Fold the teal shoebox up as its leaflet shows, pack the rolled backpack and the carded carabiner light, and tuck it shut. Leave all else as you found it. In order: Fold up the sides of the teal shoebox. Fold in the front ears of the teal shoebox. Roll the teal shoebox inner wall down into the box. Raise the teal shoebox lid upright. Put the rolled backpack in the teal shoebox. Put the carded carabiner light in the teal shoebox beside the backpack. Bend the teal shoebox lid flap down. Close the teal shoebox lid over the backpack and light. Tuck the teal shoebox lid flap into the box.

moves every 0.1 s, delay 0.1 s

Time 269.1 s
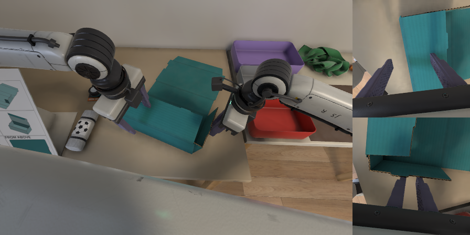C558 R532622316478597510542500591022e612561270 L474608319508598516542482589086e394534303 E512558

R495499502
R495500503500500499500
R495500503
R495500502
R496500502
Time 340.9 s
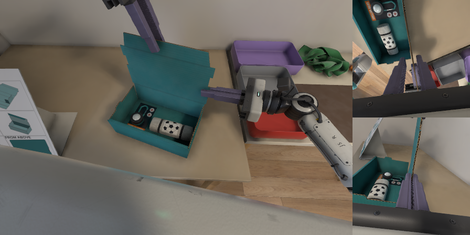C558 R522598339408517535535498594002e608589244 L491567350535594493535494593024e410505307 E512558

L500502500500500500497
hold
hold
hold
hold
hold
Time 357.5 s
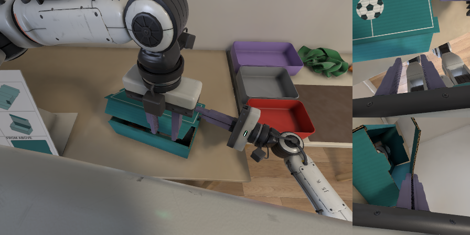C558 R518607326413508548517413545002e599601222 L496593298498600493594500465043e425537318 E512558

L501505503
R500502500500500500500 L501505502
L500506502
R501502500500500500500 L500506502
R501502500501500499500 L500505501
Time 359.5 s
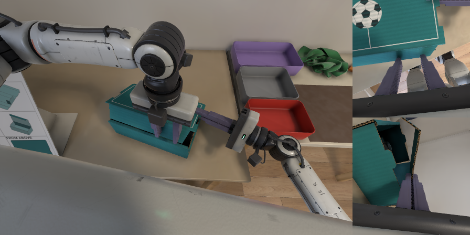C558 R518609326413506550514408536002e597602221 L496604301499600496593499465043e424544317 E512558

R500502499501500500500 L501505503
L501505502501500499500
R500501499500500500500 L501505503
R500501499501500500500 L501505503501500500500
R500502499 L501504503502500500500
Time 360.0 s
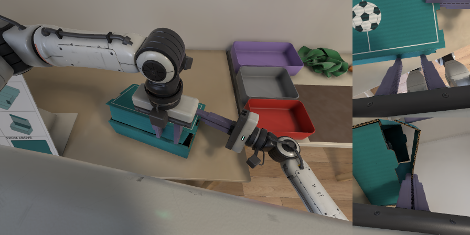C558 R517610326414506550513407533002e596603220 L497607302500600497593499464043e424545317 E512558

R500502499500499500500 L501504503
R500502499500499500500 L502504503
R500502499500499500500 L502503504501500499500
R499502498500499500500 L501502503
R499502498500499500500 L500502503
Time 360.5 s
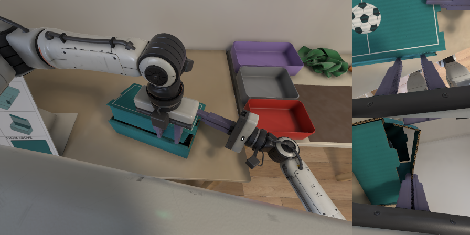C558 R518610326414505550512405530002e595603220 L497609303500600499593499464043e424546317 E512558

hold
R499501498 L501501503
hold
hold
hold
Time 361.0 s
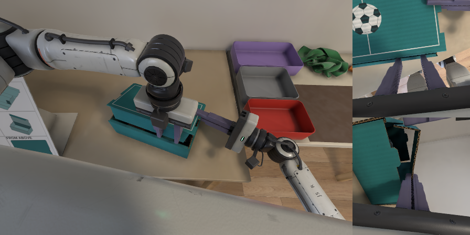C558 R518610326414505550512405529002e595603220 L497609303500600499593499464043e423546317 E512558

R499501498500499500500
L501501502
R498502497501499500500 L501502501
R498502497502499499500 L501503501
L500504502
R499502498501499500500 L500504502
R499502498502499499500 L500504502
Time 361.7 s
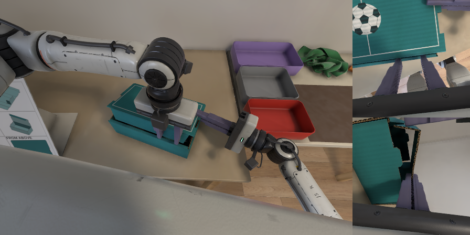C558 R517611326414505551510404526002e594604219 L497610303500600499593499464043e423547317 E512558

R499502497502499499500 L500504501
R499502498502499499500 L500504501
R499502498502499499500 L500503501
R499501498502499499500 L500503501
R499501498502499500500 L501503500
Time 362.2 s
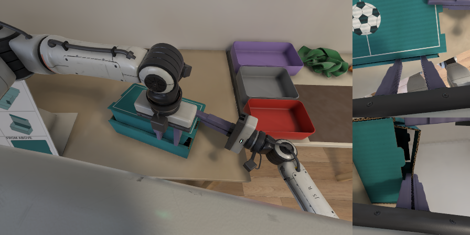C558 R517612325414504551509403522002e593604219 L497612303500600499593499464043e423548317 E512558

R499500498502499500500 L501503500
R499500498 L500502500
hold
R499500499500499500500
hold
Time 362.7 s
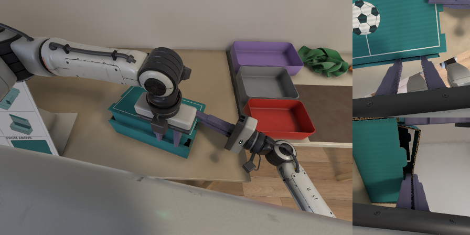C558 R517612325414503551508402519002e592604218 L497614302500600499593499464043e423548316 E512558

hold
hold
L500499500
L500497498
L500495497501500500500
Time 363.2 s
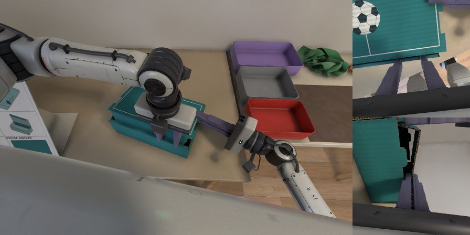C558 R517612325414503551508402519002e592604218 L497614302501600499593499464043e423548316 E512558

L499494497
L498490498e500492501
R500499500 L498485500e497487502
L498483503e498490501
L497484505e498493500
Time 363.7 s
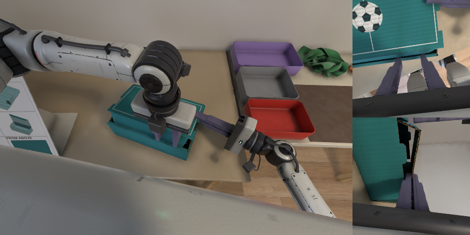C558 R517612325414503550508402519002e592604218 L496609301501600500593499464043e423545317 E512558

L496488509e496494499
L496493512e493495499
L496498514
L497500516
L497500517
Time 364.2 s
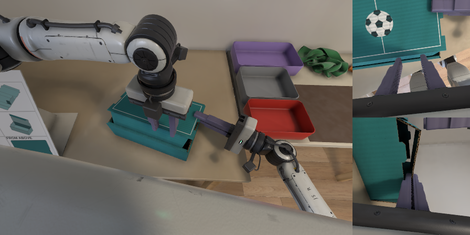C558 R517612325414503551508402519002e592604218 L494603307501600500593499464043e420542316 E512558

L497500518
L497500518
L496501518
L496502518
L497502517
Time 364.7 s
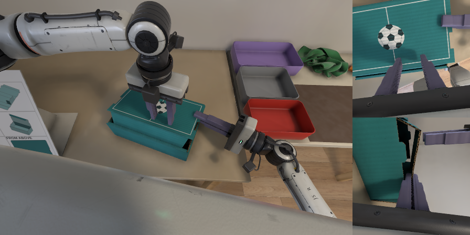C558 R517612325414503550508402519002e592604218 L492603316501600500593499464043e417542316 E512558

L497502517
L496502517
L496503518
L497504519
L497506518
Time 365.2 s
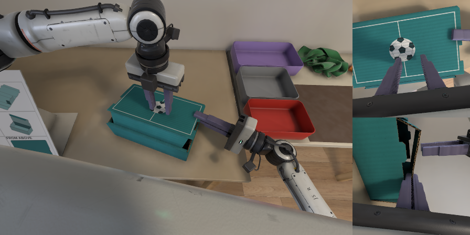C558 R517612325414503550508402519002e592604218 L490605326501600500593499464043e416542315 E512558

L497507516
L498507514
L499507512
L500508508
L500508505
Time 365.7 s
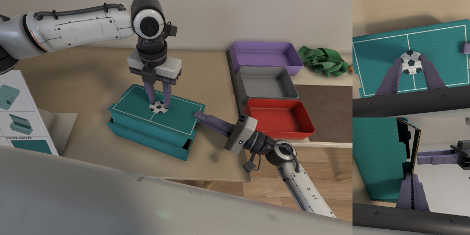C558 R517612325414503550508402519002e592604218 L489608335500600500593499464043e416543315 E512558

L500506503
L500504502
hold
hold
hold
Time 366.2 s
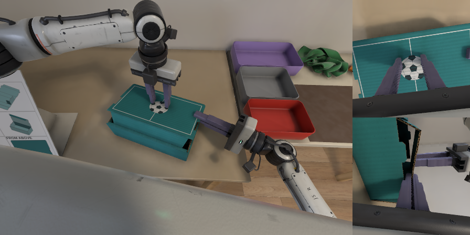C558 R517612325414503550508402519002e592604218 L489611337501600500593499464043e417545315 E512558

hold
L500501500
hold
L500502500
hold
R500500500 L500500500
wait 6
R500500500500500500514 L500501500
R500499500500500500510
R500498500 L500502500
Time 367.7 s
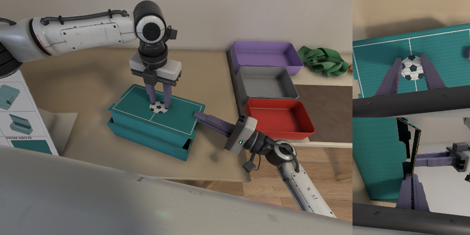C558 R517612325414503551508402520005e592604218 L489611337501600500593499464043e417545315 E512558

R500502500
R500500500 L499502499
R501500500
hold
R504500498
R507499496
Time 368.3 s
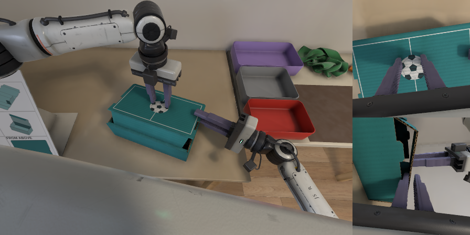C558 R517611325414503550508402519012e593604218 L489611337501600500593499464043e417545315 E512558

R511499494
R513499494
R513498493
R513498493
R513498494
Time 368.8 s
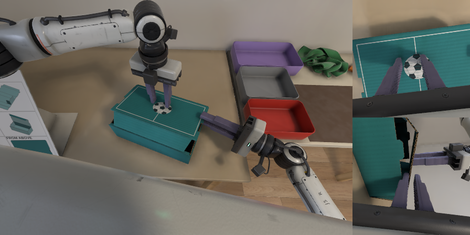C558 R522611322414504550507402520013e595603215 L489611337501600500593499464042e417545315 E512558

R513498494
R511498495
R508499496
R504500498
hold
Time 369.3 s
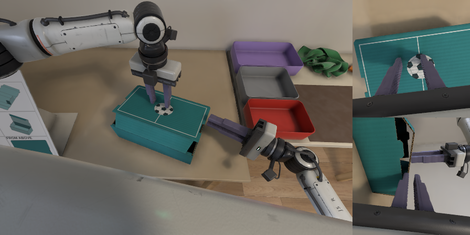C558 R528610319414503551508402519012e598601212 L489612337501600500593499464043e417545315 E512558

hold
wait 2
R500500499499500500500 L500500501500501500500
R500500498498500501503 L500500501500502500503
R500501496497500501500 L500500501500504500500
R500501495496501501497 L499500501499507500504
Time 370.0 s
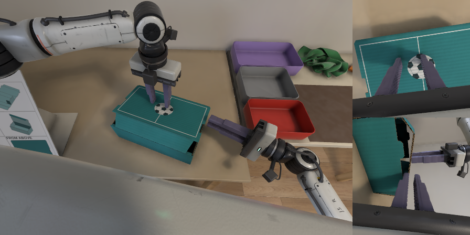C558 R528611318414503550508403521012e598601211 L489612337500600500593499463043e417545315 E512558

R500500492495501502500 L500500502499509500500
R500500490494501503500 L500500502499510500500
R500500488493501503500 L500500503499511501500
R500500487492501503500 L500500503499512501504
R499500486492501503500 L500500503499512500500
